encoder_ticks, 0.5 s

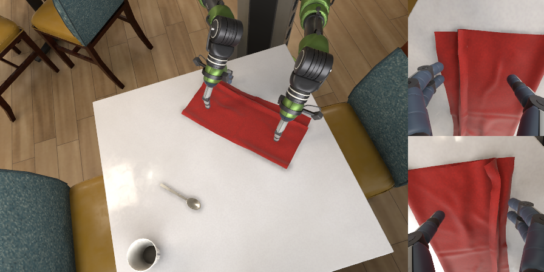R joints -43 5 98 -29 -76 -131, 450 55 35, -1 0 -100, -100 10 1, 103, tips 0 -61 146, 12 59 147, -12 59 147. L joints 17 -9 113 15 -67 158, 458 308 35, -1 0 -100, 100 -8 -1, 104, tips 0 61 146, 12 -60 146, -12 -60 147. Torso joints 607. Camera 886 342 879, -29 -27 -92, -48 87 -10
1557,2104,3165,1715,1178,555,103,0,-61,146,12,59,147,-12,59,147,2237,1949,3333,2213,1282,3841,104,0,61,146,12,-60,146,-12,-60,147,607

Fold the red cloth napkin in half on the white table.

1556,2104,3159,1711,1187,555,104,0,-61,146,12,60,147,-12,60,147,2232,1939,3333,2212,1295,3845,104,0,61,146,12,-60,146,-12,-60,147,607
